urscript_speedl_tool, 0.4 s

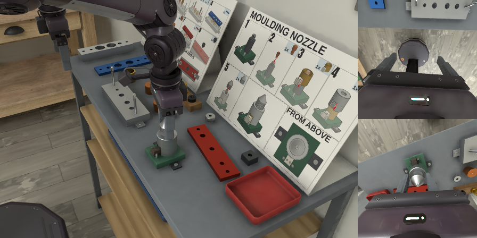R -25 520 652, 0 100 0, -28 0 96, 44. L -314 447 871, 0 100 0, 43 0 -90, 110. Base. Camera 611, 1 60 80, 100 -1 0

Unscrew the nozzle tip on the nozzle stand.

speedl(in_tool([0.000, 0.000, 0.001, 0.00, -0.01, 0.01]), a=5) # right
rq_move(168) # right
speedl(in_tool([0.000, 0.000, 0.000, 0.00, 0.00, 0.00]), a=5) # left
rq_move(0) # left
set_base([0.000, 0.000, 0.000])
